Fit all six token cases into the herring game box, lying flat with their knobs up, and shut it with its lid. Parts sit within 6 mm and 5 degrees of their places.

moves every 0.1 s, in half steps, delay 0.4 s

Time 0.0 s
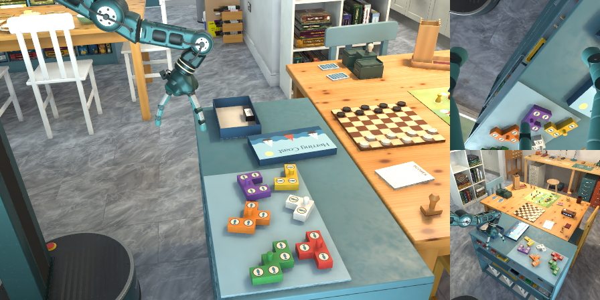C532 R464650543500600500597500523148t500416653i573542653m427542653e420568546

hold
B501500494
B502500480
R500500498 B504500462
B506500447
B507500438
R502500496 B507500437
R500500498 B507500443
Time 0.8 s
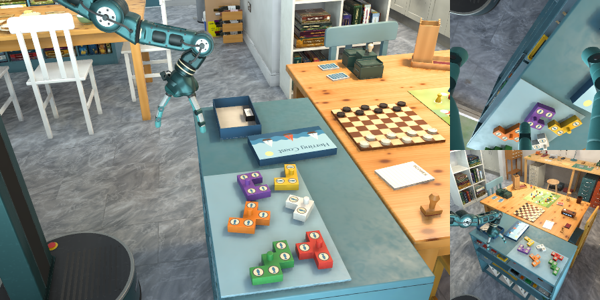C532 R465650539500600500598500519148t500416653i573542653m427542653e420568544

B505500456
B503500473
B503500489
R501500506 B508500490
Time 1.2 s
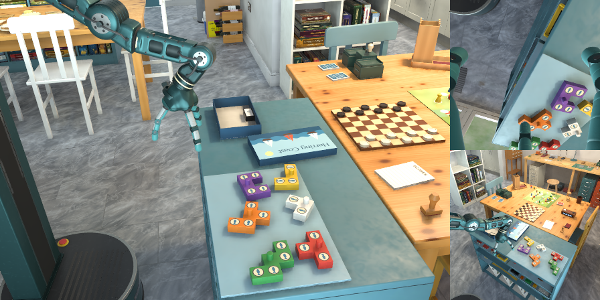C532 R465650514500600500600500501148t500416653i573542653m427542653e422568529

B518500479
R504502499 B530499464
B540498451
R507504494 B548497441
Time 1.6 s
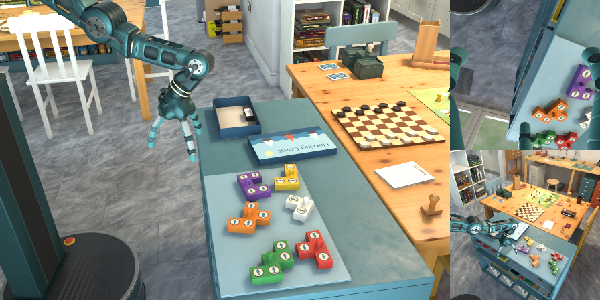C532 R464650505500600500600500494148t500416653i573542653m427542653e423568521

R504502494 B555497434
B560496429
R499500498 B561496425
B562495424
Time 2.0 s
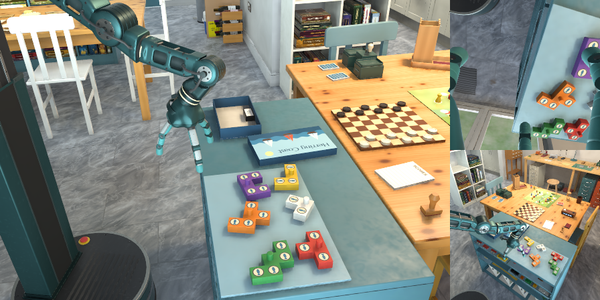C532 R473650489500600500598500483148t500416653i573542653m427542653e432568511

B561496426
B557496433
B552497439
B545497447
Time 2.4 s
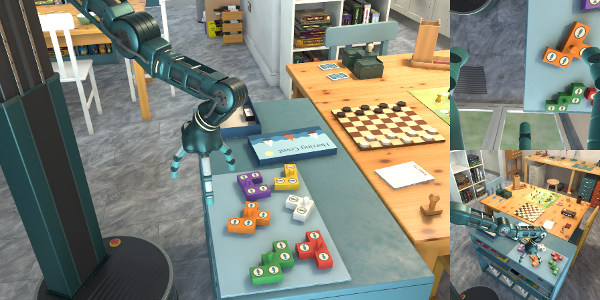C532 R484650456500600500592500462148t500416653i573542653m427542653e448568488

B536498458
R497498503 B525499471
B514499485
R499496507
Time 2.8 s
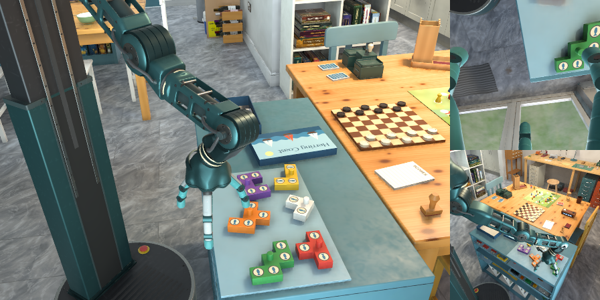C532 R488650424500600500583500444148t500416653i573542653m427542653e459568461

R499496507
hold
hold
hold
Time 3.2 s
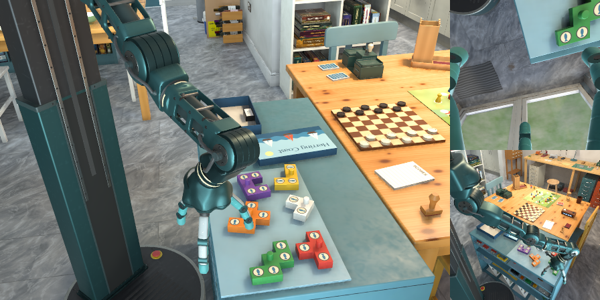C532 R488650411500600500578500438148t500416653i573542653m427542653e462567448

hold
hold
hold
hold
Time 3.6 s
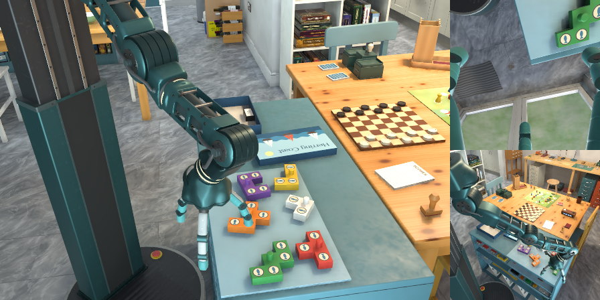C532 R487650412500600500578500438148t500416653i573542653m427542653e463568449

R519504503494500495500t500505500i496498500m504498500
R540512506488502489500t500510500i491495500m509495500
R558518522487502488500t500511500i490494500m510494500
R569518540488502487500t500510500i491495500m509495500
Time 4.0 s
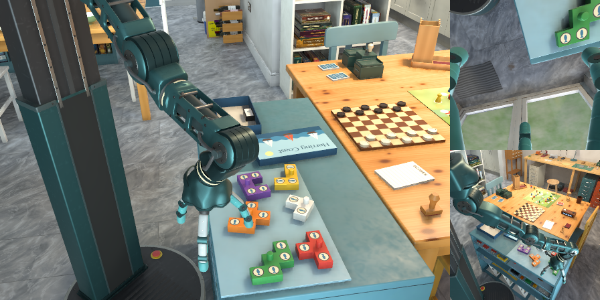C532 R488650412500600500578500438148t500416653i573542653m427542653e462568449

R575518563491502486500t500507500i491495500m509495500
R576516586493502486500t500505500i491495500m509495500
R571516601498502487500t500505500i491495500m509495500
R560516607501504490500t500506500i491495500m509495500
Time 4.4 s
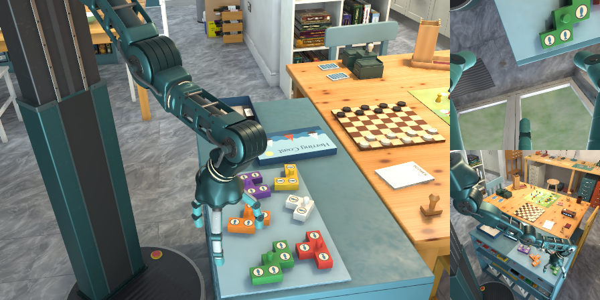C532 R497652415507599492577490437130t500426653i563537653m437537653e463572453

R549516613504504493500t500507500i490494500m510494500
R540516618505502494500t500508500i490494500m510494500
R533516617505502497500t500508500i490494500m510494500
R526514619507502498500t500508500i490494500m510494500
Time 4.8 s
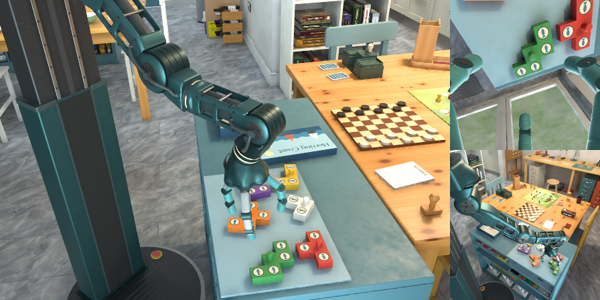C532 R513656434516598488575480437109t500434653i553531653m447531653e465580466

R519514621508504499500t500508500i490494500m510494500
R509516626509504502500t500508500i489494500m511494500
R496516625509502505500t500511500i489494500m511494500
R480516622507502507500t500512500i489494500m511494500
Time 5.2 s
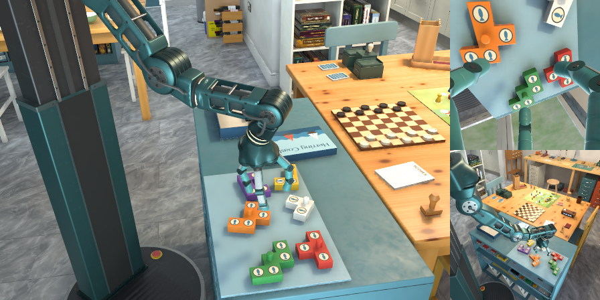C532 R521659459518598490573480434085t500444653i542524653m458524653e465586479

R465522608508502512500t500512500i490494500m510494500
R452532594508502518500t500513500i495497500m505497500
R451540561507502519500t500513499i496498499m504498499
R462542528504502517500t500503499i495497498m505497498
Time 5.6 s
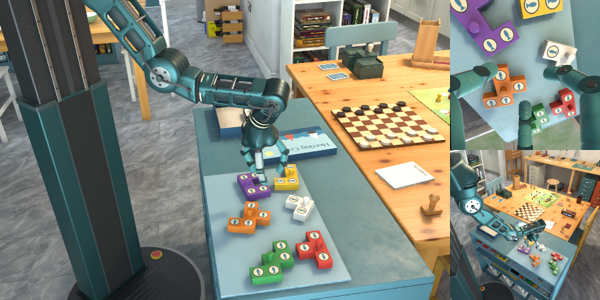C532 R522662486515599495571486431058t500455653i529517653m471517653e463591491

R479536508t500509496i485491493m515491493
R493526502t500504500i500500501m500500501
R500514500t500503501i504502502m496502502
Rt500500502
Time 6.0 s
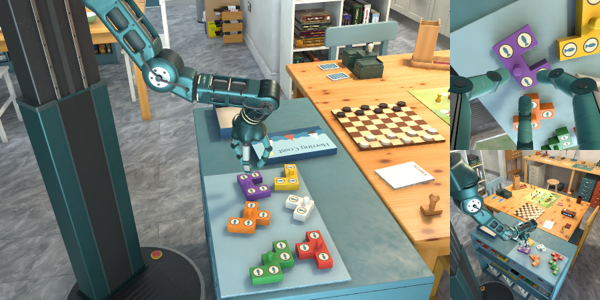C532 R512670503503600499571497430037t500471653i522513653m478513653e460593498

R499500499501500501500t500501501
hold
R500500500
R500502500
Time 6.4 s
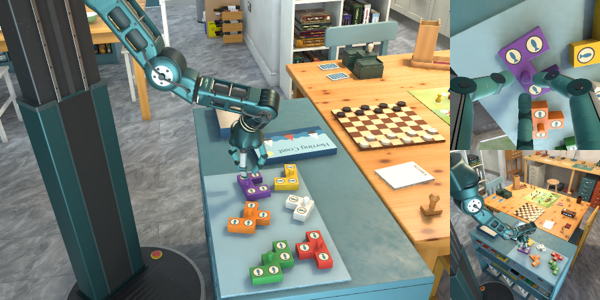C532 R510675504501600499571499429030t500475652i519511652m481511652e461593498

R501514499
R501526499t500503500i498499500m502499500
R501532499t500505498i494496497m506496497
R501528499t500502500i498499500m502499500
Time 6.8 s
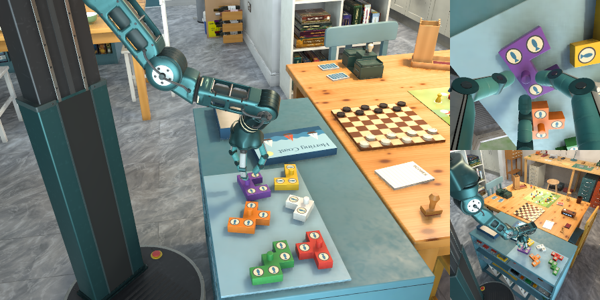C532 R510675504500600500571500429032t500476653i521512653m479512653e462592498

R500518497t500505498i494496497m506496497
Rt500499501i501501501m499501501
hold
Rt500500501i501500502m499500502
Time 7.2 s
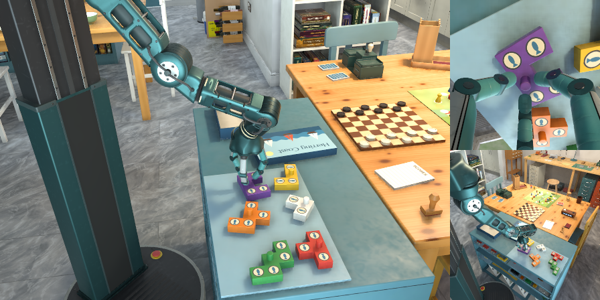C532 R510680503500600500571500429025t500479652i518510652m482510651e465590498

Rt500504500i497498501m503499501
Rt500505500
Rt500505500i495497500m505497500
Rt500505500i495497500m505497500
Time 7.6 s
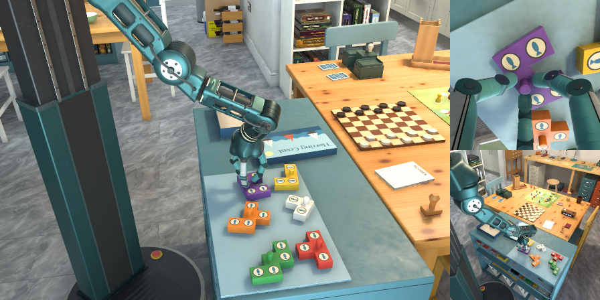C532 R510682503500600500571500429024t500479652i517510652m483510652e467588497

Rt500505500i495497500m505497500
Rt500501500i498499499m502499499
Rt500510495i487492492m514492492
Rt500519488i475486481m525485481
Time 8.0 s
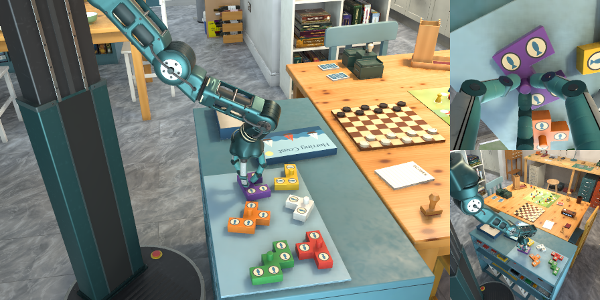C532 R510682503500600500571500429015t500485652i514508653m486508653e467589497

Rt500525483i468482473m532481473
Rt500524484i469482475m531482474
Rt500523485i470483476m531482475
hold
hold
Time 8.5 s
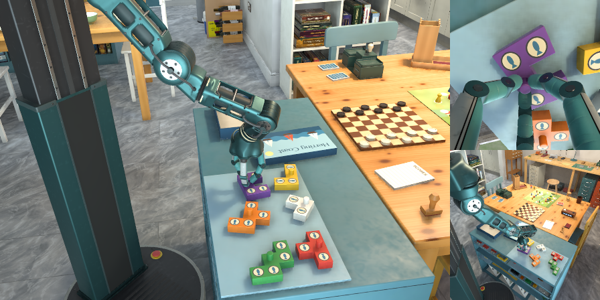C532 R510682503500600500571500429010t500487652i511507652m488507653e467589497

R501490501
R501480501
R500464500
R500448503
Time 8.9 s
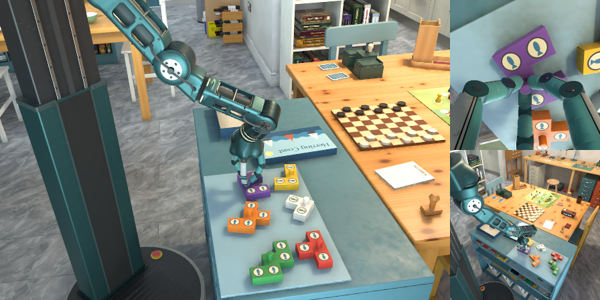C532 R510682503500600500571500429009t500488651i511506652m488507652e467588497

R513434522500500494500
R525432547499502489500
R525444581500504494500
R512462610500504503500
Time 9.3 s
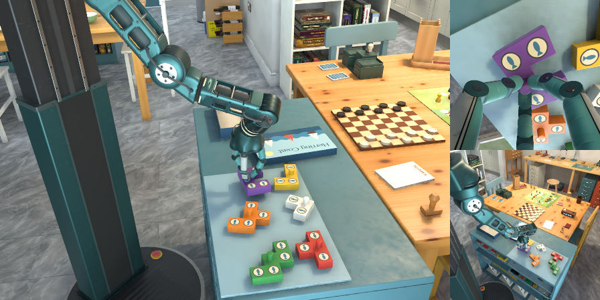C532 R511676503500600500571500429009t500488651i511506652m488507652e464591498

R502468622502504507500
R496468625502504507500
R495470626502504504500
R491472628501506501500
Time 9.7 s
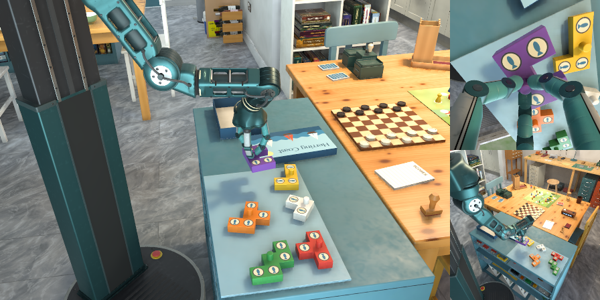C532 R515663516504600500570497428009t500488651i511506652m488507652e459594502

R482474626
R476476623501504499500
R469478622501506499500
R463476620
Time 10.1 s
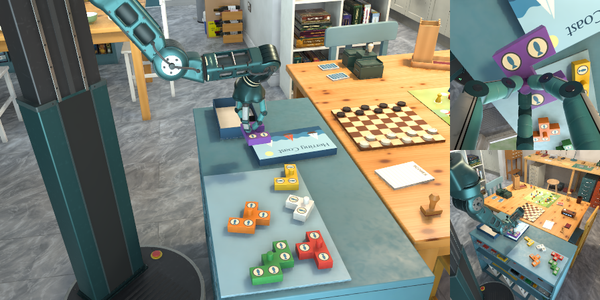C532 R514657543500600499567500426009t500488651i511506652m488507652e462592513

R453476616501504501500
R447476608501504501500
R449478594503504500500
R456484573503504500500
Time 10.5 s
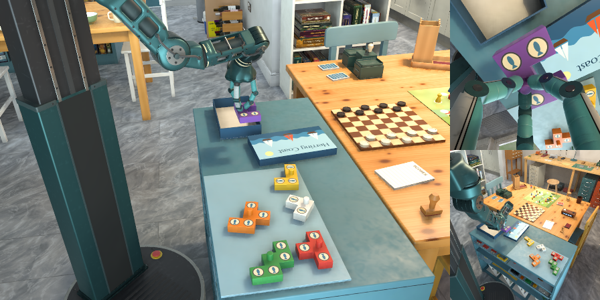C532 R508652570500600499564499424009t500488651i511506652m488507652e461590524

R468488552
R478492534
R490496515
hold
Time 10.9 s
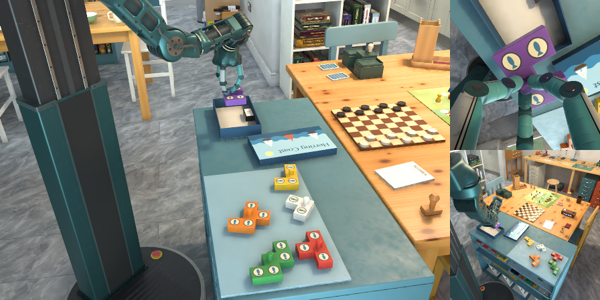C532 R497647592500600499562500422009t500488651i511506652m488507652e458587535

hold
hold
hold
R500502500
